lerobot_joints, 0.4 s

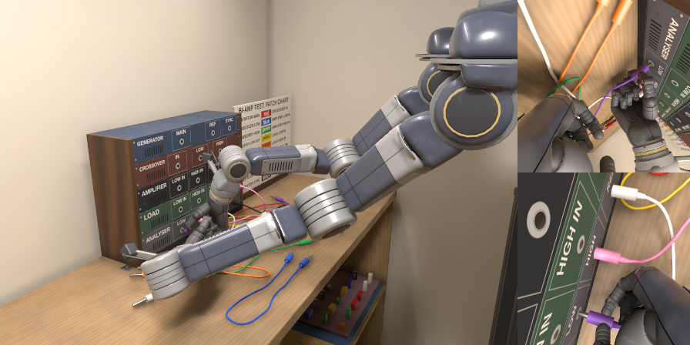R joints 4 49 -51 56 20 -74 163, 659 -43 852, 64 47 -61, -17 -69 -71, 1, tips 17 35 106, 18 57 108, 6 45 62, -10 43 55, -22 42 51. L joints -16 49 74 45 18 -112 56, 551 55 933, -6 -91 41, -13 42 90, 11, tips 18 -28 106, 17 -66 108, 7 -43 75, -10 -40 66, -21 -39 59. Torso joints 614. Base. Camera 198 837 1311, 28 -92 -28, -96 -29 -1
{"right_j1.pos": 3.9, "right_j2.pos": 49.3, "right_j3.pos": -51.2, "right_j4.pos": 56.0, "right_j5.pos": 19.6, "right_j6.pos": -73.6, "right_j7.pos": 162.7, "right_grip.pos": 1, "right_thumb_x.pos": 16.6, "right_thumb_y.pos": 34.9, "right_thumb_z.pos": 106.1, "right_index_x.pos": 18.4, "right_index_y.pos": 57.1, "right_index_z.pos": 108.4, "right_middle_x.pos": 6.5, "right_middle_y.pos": 45.5, "right_middle_z.pos": 62.2, "right_ring_x.pos": -10.0, "right_ring_y.pos": 43.2, "right_ring_z.pos": 55.4, "right_little_x.pos": -22.0, "right_little_y.pos": 42.0, "right_little_z.pos": 50.7, "left_j1.pos": -15.6, "left_j2.pos": 48.8, "left_j3.pos": 73.8, "left_j4.pos": 44.9, "left_j5.pos": 18.5, "left_j6.pos": -111.7, "left_j7.pos": 55.6, "left_grip.pos": 12, "left_thumb_x.pos": 17.5, "left_thumb_y.pos": -28.4, "left_thumb_z.pos": 106.4, "left_index_x.pos": 17.4, "left_index_y.pos": -65.9, "left_index_z.pos": 107.7, "left_middle_x.pos": 6.7, "left_middle_y.pos": -43.4, "left_middle_z.pos": 74.6, "left_ring_x.pos": -9.7, "left_ring_y.pos": -40.1, "left_ring_z.pos": 65.9, "left_little_x.pos": -20.9, "left_little_y.pos": -39.3, "left_little_z.pos": 59.1, "t1.pos": 614.1, "forward.pos": 0.0, "left.pos": 0.0, "turn_left.pos": 0.0}

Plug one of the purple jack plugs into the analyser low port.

{"right_j1.pos": 2.3, "right_j2.pos": 52.2, "right_j3.pos": -49.6, "right_j4.pos": 49.8, "right_j5.pos": 20.9, "right_j6.pos": -70.6, "right_j7.pos": 160.3, "right_grip.pos": 0, "right_thumb_x.pos": 19.5, "right_thumb_y.pos": 52.5, "right_thumb_z.pos": 95.3, "right_index_x.pos": 22.4, "right_index_y.pos": 39.0, "right_index_z.pos": 96.4, "right_middle_x.pos": 6.5, "right_middle_y.pos": 45.5, "right_middle_z.pos": 62.1, "right_ring_x.pos": -10.2, "right_ring_y.pos": 43.5, "right_ring_z.pos": 55.2, "right_little_x.pos": -21.6, "right_little_y.pos": 42.0, "right_little_z.pos": 50.7, "left_j1.pos": -15.3, "left_j2.pos": 48.9, "left_j3.pos": 73.6, "left_j4.pos": 44.3, "left_j5.pos": 18.3, "left_j6.pos": -111.4, "left_j7.pos": 55.6, "left_grip.pos": 12, "left_thumb_x.pos": 17.5, "left_thumb_y.pos": -28.0, "left_thumb_z.pos": 106.7, "left_index_x.pos": 17.1, "left_index_y.pos": -66.1, "left_index_z.pos": 107.7, "left_middle_x.pos": 6.6, "left_middle_y.pos": -43.4, "left_middle_z.pos": 74.7, "left_ring_x.pos": -9.7, "left_ring_y.pos": -40.1, "left_ring_z.pos": 65.9, "left_little_x.pos": -21.4, "left_little_y.pos": -39.5, "left_little_z.pos": 58.8, "t1.pos": 614.1, "forward.pos": 0.1, "left.pos": 0.0, "turn_left.pos": 0.0}
